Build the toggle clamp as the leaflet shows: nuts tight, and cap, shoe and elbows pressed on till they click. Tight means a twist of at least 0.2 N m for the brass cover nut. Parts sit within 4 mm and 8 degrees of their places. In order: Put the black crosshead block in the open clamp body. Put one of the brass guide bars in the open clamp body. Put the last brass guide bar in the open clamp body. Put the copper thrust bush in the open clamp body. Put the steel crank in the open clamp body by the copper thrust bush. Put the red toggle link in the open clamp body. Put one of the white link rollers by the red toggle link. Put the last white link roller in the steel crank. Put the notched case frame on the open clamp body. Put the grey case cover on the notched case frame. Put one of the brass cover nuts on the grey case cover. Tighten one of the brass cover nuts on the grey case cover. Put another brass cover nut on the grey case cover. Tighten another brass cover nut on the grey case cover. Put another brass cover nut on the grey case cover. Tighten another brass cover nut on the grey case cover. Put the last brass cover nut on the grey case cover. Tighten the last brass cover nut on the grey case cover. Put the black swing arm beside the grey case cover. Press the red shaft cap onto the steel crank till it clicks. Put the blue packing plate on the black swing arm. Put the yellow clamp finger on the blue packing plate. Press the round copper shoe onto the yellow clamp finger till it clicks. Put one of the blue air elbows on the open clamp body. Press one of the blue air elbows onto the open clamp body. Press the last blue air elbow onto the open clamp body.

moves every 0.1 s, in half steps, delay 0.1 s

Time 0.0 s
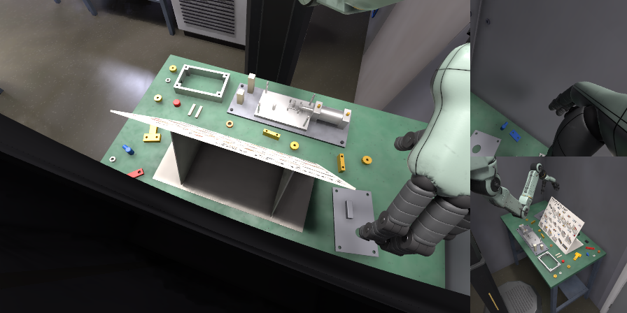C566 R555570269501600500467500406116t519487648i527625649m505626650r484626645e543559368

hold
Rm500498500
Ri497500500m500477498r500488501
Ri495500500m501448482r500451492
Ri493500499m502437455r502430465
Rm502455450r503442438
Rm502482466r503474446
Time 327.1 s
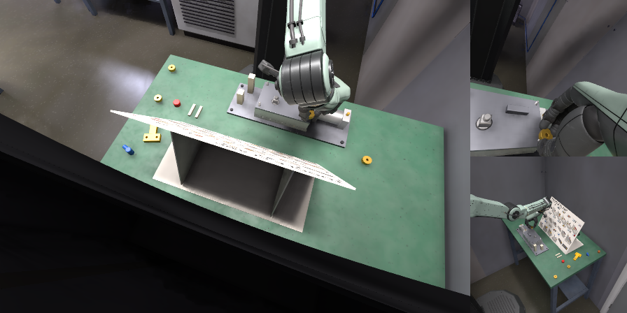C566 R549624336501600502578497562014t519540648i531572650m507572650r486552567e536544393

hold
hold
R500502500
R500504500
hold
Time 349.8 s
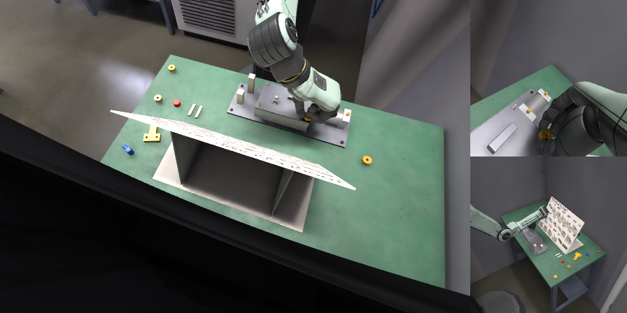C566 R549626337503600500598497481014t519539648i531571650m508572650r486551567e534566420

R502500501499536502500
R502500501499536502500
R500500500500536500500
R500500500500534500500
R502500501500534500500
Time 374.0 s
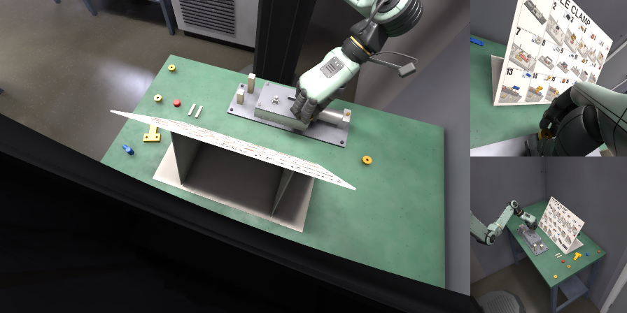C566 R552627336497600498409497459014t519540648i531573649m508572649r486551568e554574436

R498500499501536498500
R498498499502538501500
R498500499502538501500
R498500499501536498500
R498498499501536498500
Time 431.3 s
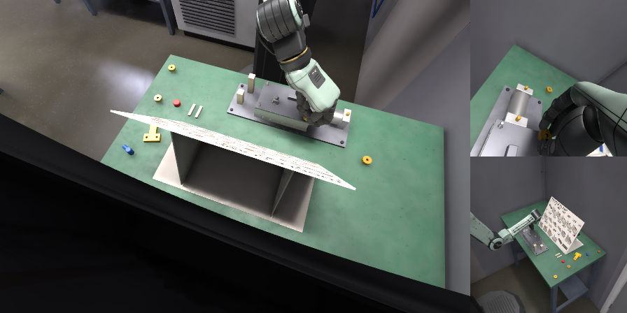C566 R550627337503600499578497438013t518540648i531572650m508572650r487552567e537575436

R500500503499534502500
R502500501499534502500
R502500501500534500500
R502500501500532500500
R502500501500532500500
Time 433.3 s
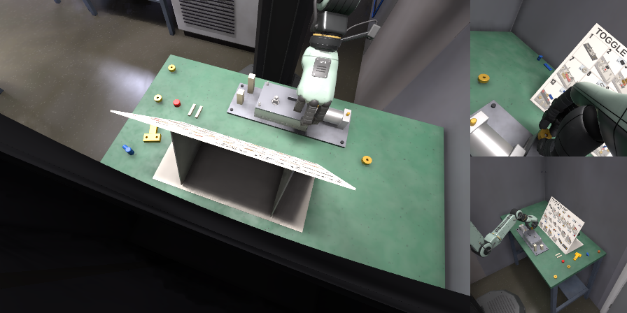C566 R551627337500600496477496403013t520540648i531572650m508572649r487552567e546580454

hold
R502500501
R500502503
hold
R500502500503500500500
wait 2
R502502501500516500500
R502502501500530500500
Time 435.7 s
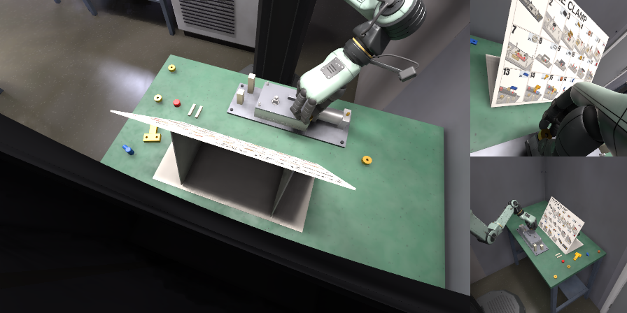C566 R552627336498600498408497461013t518540648i531572650m508572650r487552567e555574435

R499500502503534500500
R499500502501534498500
R499500502500532500500
R499500502502520501500t508524491i497488495
hold
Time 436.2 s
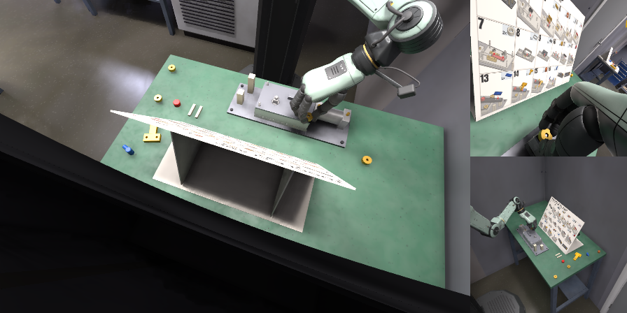C566 R551627335497600499400497494013t516540648i531571650m508573650r487552567e558569425

hold
R499500504501516498500t509527489i497487495m499485493
R498500503500530500500t509529489
R499500502500534500500t509529489i497486495m499484493
R499500504501532498500t510529489
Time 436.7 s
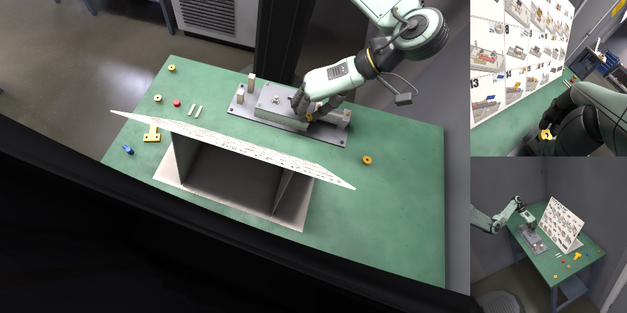C566 R551627335497600500400497508013t517540648i531571649m508573649r487552567e559566420

R499500504501520498500
R499500504500508500500
Rt511529488
hold
R499500504501504498500
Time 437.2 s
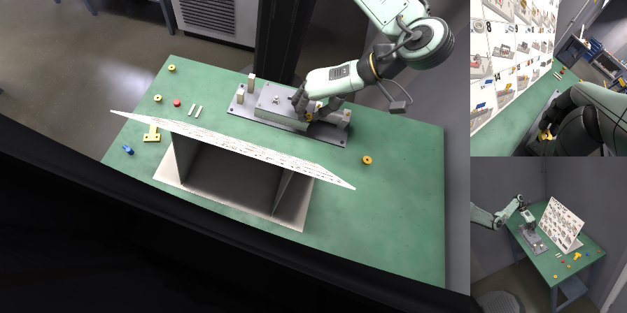C566 R551627335497600500403497523013t516540648i532571649m508573650r487552567e560563415

R498500503501518498500t512529488
R498500503500530500500
R500500503500536500500
R500500503501536498500
R499500504501524498500t513529488i496486494m499483492
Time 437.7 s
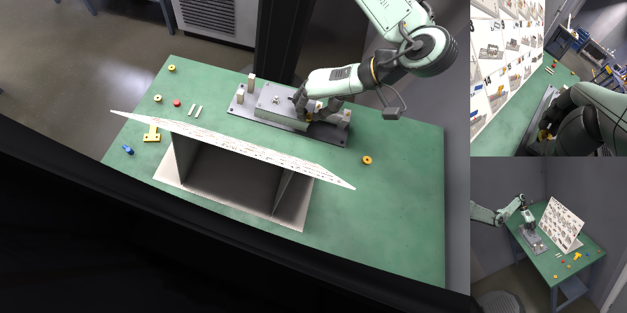C566 R551627335496600500408497540013t516541648i532571649m508573650r487552567e561558409

hold
hold
R500500503501516498500t515530488
R500502503501532498500
R500502503500538497500
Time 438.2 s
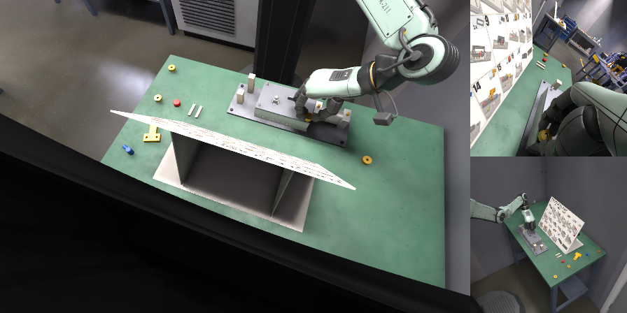C566 R551627335497600501413497550013t516540648i532571649m509573650r487552567e561553404

R500500503498536499500
R500500503500524500500
Rt517531488m498483492
hold
Ri496482493m499492496
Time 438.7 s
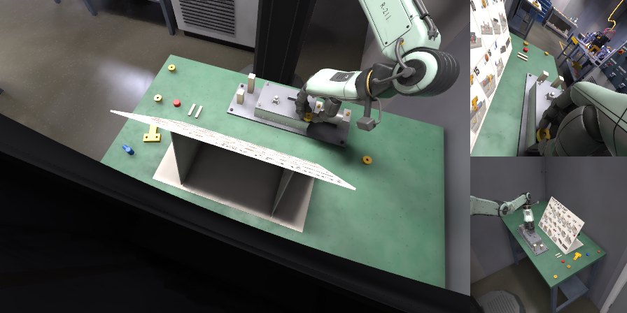C566 R551627335497600502429497571011t518540648i532573650m508567648r487552567e560546397

Rt510523492i496485495m500496498
Rt504508498i499495499m500499500
Rt500499500i500500499m500501500
Ri500501500
Rt501500500m500501500
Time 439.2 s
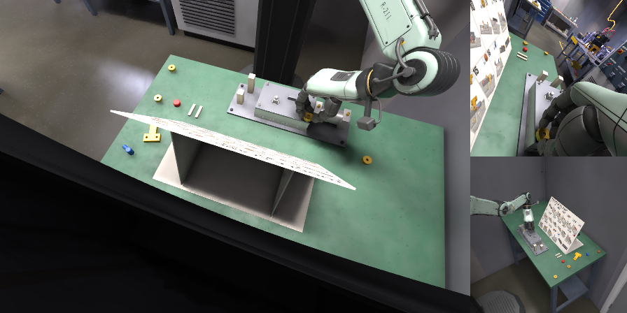C566 R551627335497600502430497571012t518539648i532574650m507566647r487552567e560546397

Rt501500500i500501500m500502500
Rt502498500i500503500m501504501
Rt502495500i500505500m501511502r500498503
Rt503495500i499504500m501513502r500497507
Ri499501500m501512502r500497508
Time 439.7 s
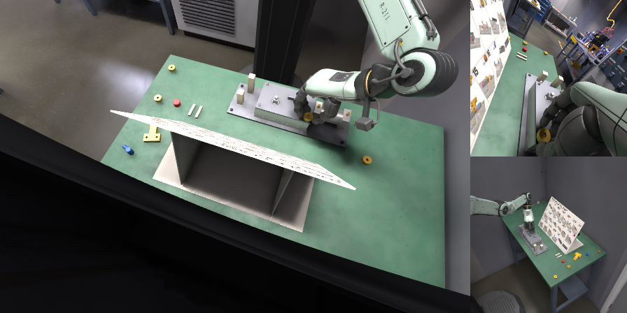C566 R551627335497600502430497571024t519534648i532579650m508574648r487551569e560546397

Rt500499500m500504501r500499507
Rt499501500m500499501r500499505
hold
Rr500500502
hold
hold
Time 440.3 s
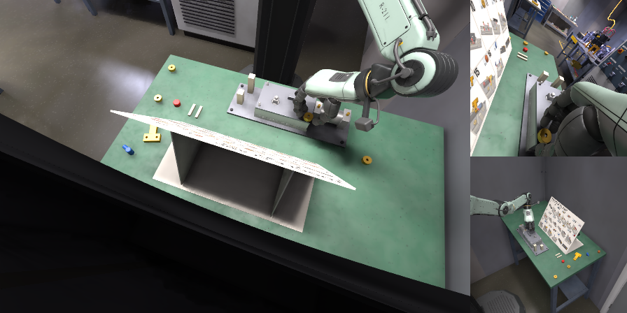C566 R551627335497600502430497571028t519533648i531579650m508579650r487548579e560546396

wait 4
R500500500500484500500
R500500500500468500500
R500500503500464500500
R500500503500464500500
R499500502500464500500
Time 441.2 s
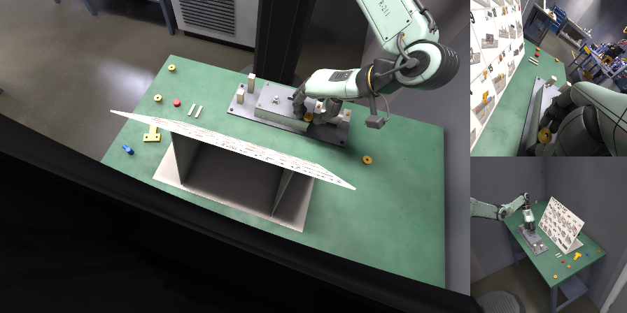C566 R551627335498600501418497557028t519533648i531579650m508579650r487549579e560552403

R498500499500464500500
R500502500499464502500
R502502501499464502500
R502500501499462502500
R499498502500462500500
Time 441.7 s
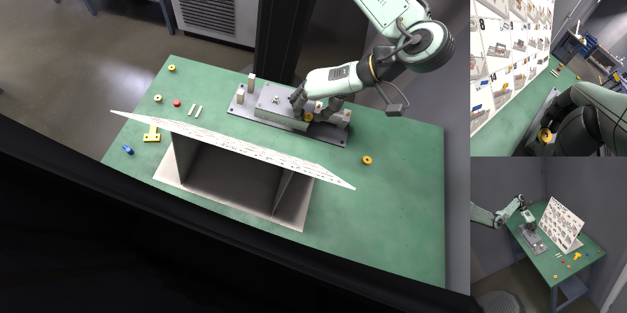C566 R551627335497600501403497525028t519533648i531579650m508579650r487549579e560562414

R499500502498464499500
R500500500498464499500
R500502500500464500500
R500502500499464502500
R500500503499464502500
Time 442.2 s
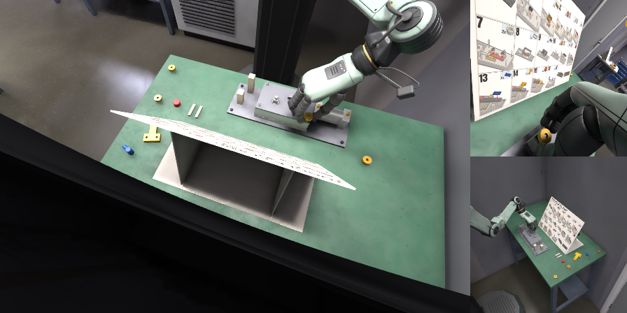C566 R551627335498600500401498489028t519533648i531579650m508579650r487549579e558569426

R500498503498464499500
R499500502498464499500
R497500500500464500500
R500500500500464500500
R500500500498464499500
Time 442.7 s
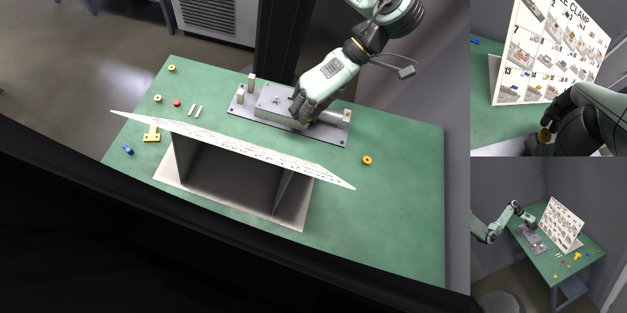C566 R551627336498600499409497458028t519533648i531579650m508579650r487549579e554575437

R499500502498464499500
R499500502500466500500
R499500502499480502500
R498500499
R500502500498500499500
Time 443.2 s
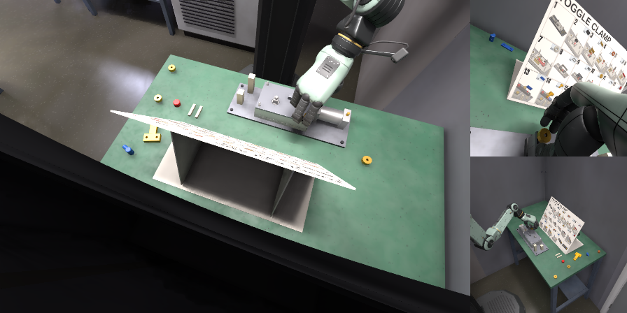C566 R551627336498600498428497431028t519533648i531579650m508579650r487549579e551578445

hold
R500500500
hold
hold
hold
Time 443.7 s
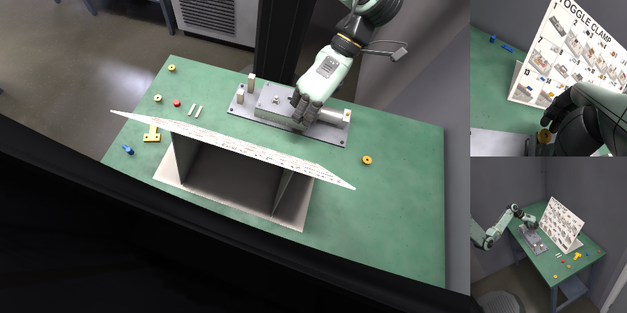C566 R551627336498600497428497430028t519533648i531579650m508579650r487549579e550578445

hold
Ri499499500m500498500
R501502498t500504500i500496500m500495500
Ri500495500m500495500
Rt500504500i500495500m500494500
Rt500504500i500495500m500499500
Rt500499500i500495500
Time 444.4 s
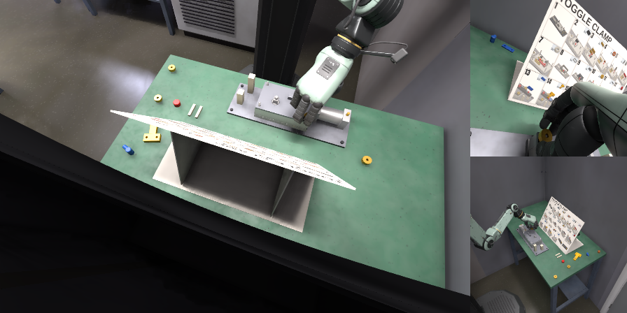C566 R551627336498600497428497430019t519536649i531574650m508574651r487549579e551578445

Rt500501500i500499500m500498499
Rt501512497i499495498m499492497r500500499
Rt502524493i498490496m499487495r500500496
Rt503528490i497487495m499485494
Rm499485493r500500496
Rt503528489i498486495m499484493r500500497
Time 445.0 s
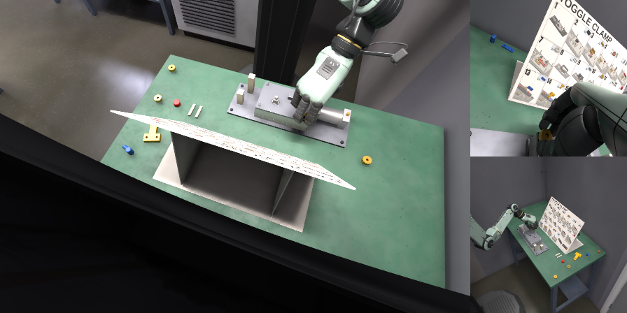C566 R551627336498600497428497430015t520539648i531571650m508573650r487549576e551578445

Rt502529489r500500497
R499498502500502500500i498485495r500501497
R500498500500512500500t502530488m500483492r500501497
R500500500500522500500i496485494r500501497
R500498500500526500500r500501497
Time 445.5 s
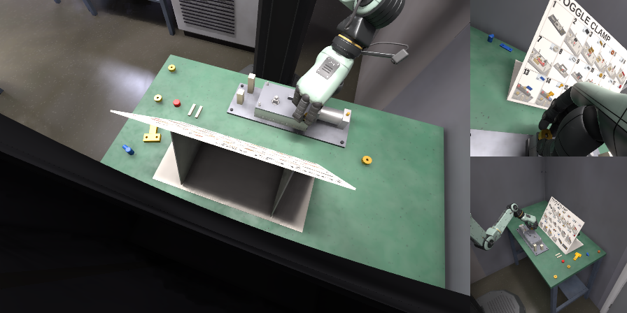C566 R551627336498600497426497433014t520539648i532571650m508573650r487550571e551577444

R500498500500524500500
R499498502502514501500
Rt506531488i498487495m498482492r500501499
R499498502500502500500
hold
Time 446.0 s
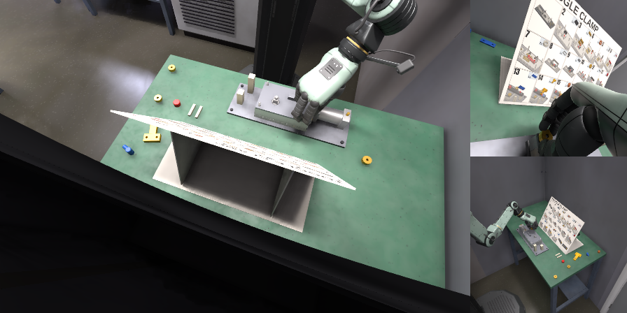C566 R552627335497600498416497446014t517539648i531570649m509574650r487551568e553576440

hold
R499498502500510500500
R499498502500522500500
R499498502500528500500
R500498500501526498500t508531488
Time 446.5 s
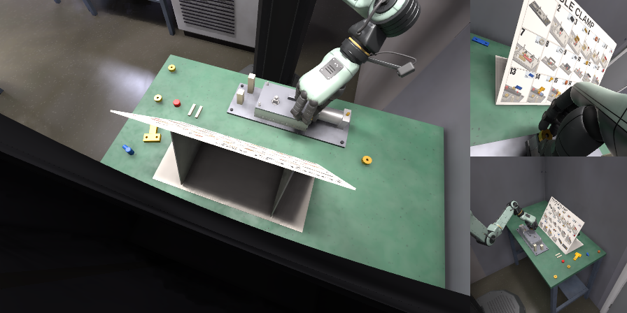C566 R552627336497600498413497451013t517539648i531570649m508573650r487551568e554575437

R499498502501516498500
hold
Rt511531488
hold
R499498502500502500500
R499498502500512500500
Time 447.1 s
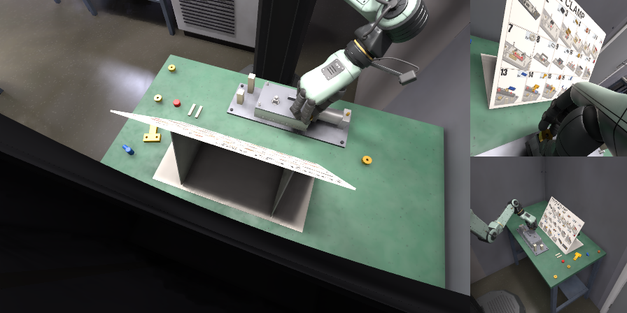C566 R552627335498600499406497465012t515540648i532569649m508573650r487551568e555573434

R499498502500522500500t512531488i496487495
R499498502500528500500
R499498502502528501500
Rt514531487m498482491
R499500504500506500500
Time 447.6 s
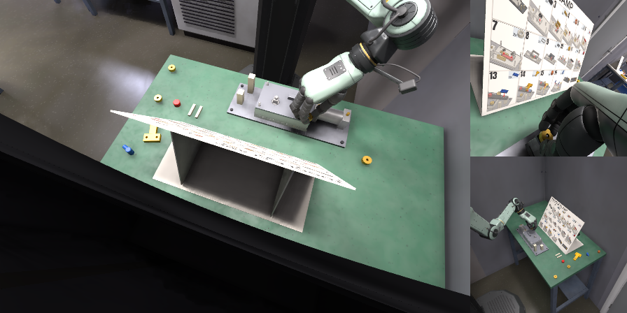C566 R551627335497600499402497483012t514540648i531569649m508573650r487551568e557570428

hold
hold
R498498503501518498500
R498498503501530498500t516531487i497486494
R498498506502522501500
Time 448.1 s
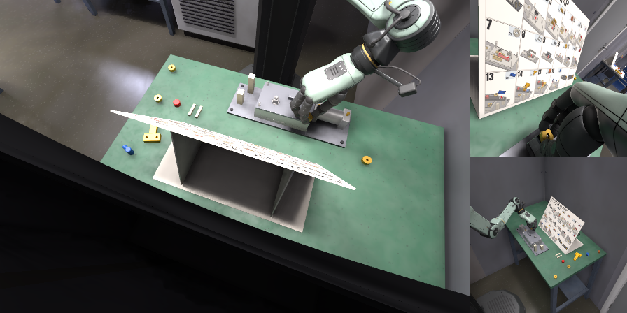C566 R552627335497600499401497486012t514541648i531569649m506573650r487551568e558569426

R498498506502510501500
Rt518531487i496487495m501481491
hold
Rt514524492i497490496m500485493
Rt505508498i499496499m499494498
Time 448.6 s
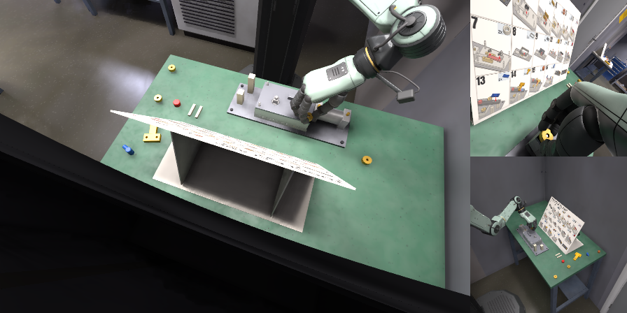C566 R551627335497600499400497498012t514540648i532569649m509574651r487551568e559568423

Rt499500500i500500499m499500500
Rt500499500i500501500m499500500
Rm499500500
Rt501500500i499500500m499501500
Rt501498499i499502499m499503499
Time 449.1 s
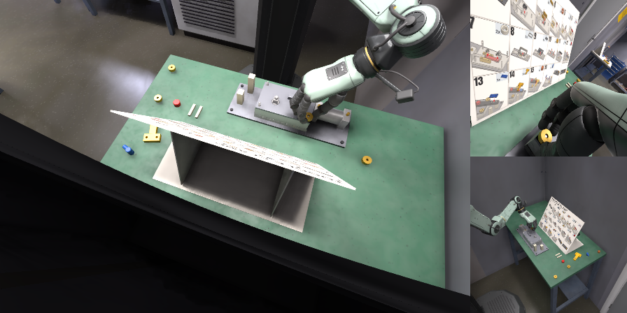C566 R551627335497600499400497499017t513537648i533571650m507575651r487551568e559567423

Rt503495499i499506499m500506499r500499503
Rt505495500i499507500m501504499r500498507
Rt504497501i499506501r500497508
Rt503500501i499502501m501500500r500499507
Rr500499505
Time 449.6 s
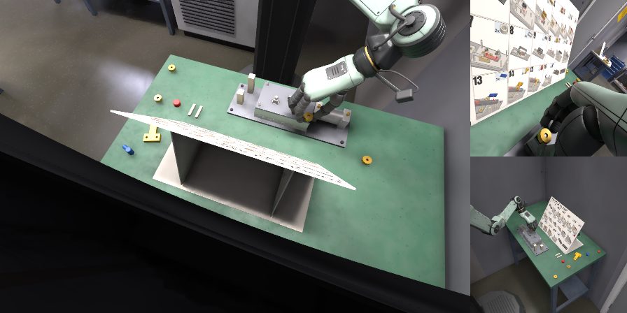C566 R551627335497600500400497499029t518532648i531579650m507580650r487548575e559568423

Rr500500503
Rr500500502
hold
Rt501498500i500502500m500501500
R500496500
R500492500
R501486498t500499500
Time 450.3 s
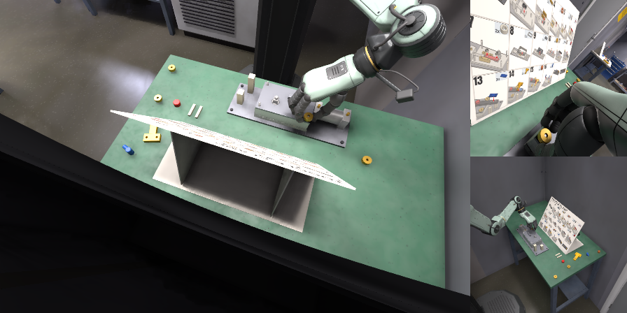C566 R551627335497600500400497499030t520532648i531580650m508581650r487548580e559568423

R501480498500496500500
R506480495500490500500
R509484494500482500500
R514488491500474500500
R517492488500470500500
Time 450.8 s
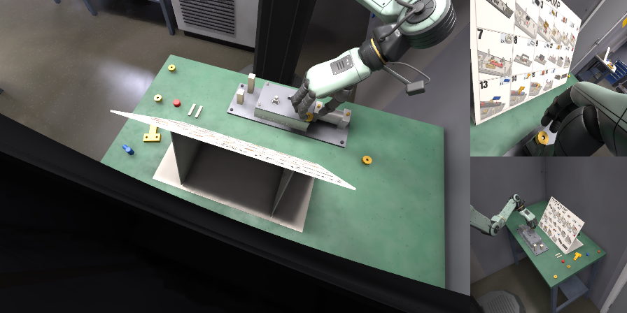C566 R553622334497600500400497491031t520531648i531581650m508581650r487548580e559568424

R517494488498468499500
R517496488498466499500
R518494489500466500500
R518494489500466500500
R518496489498466499500
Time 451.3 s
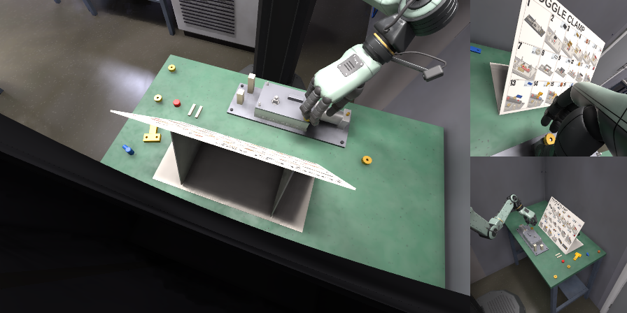C566 R558620331498600499408497461031t520531648i531581650m508581650r487548580e558571429

R518496486498466499500
R517496488498466499500
R517496488498466499500
R520496487498466499500
R520498487500466500500
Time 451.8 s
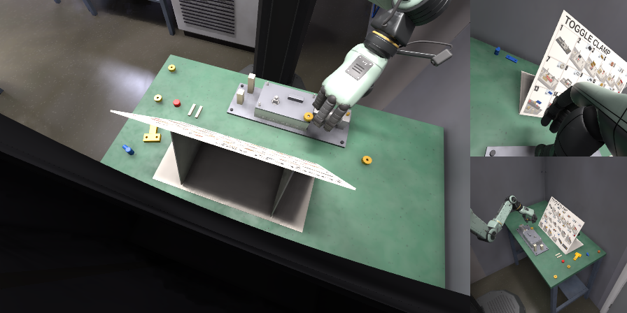C566 R563619328498600498426497433031t520531648i531581650m508581650r487548580e556573434

R518502486500468500500
R519506484498468499500
R522508484498466499500
R524508485498464499500
R524510485498464499500
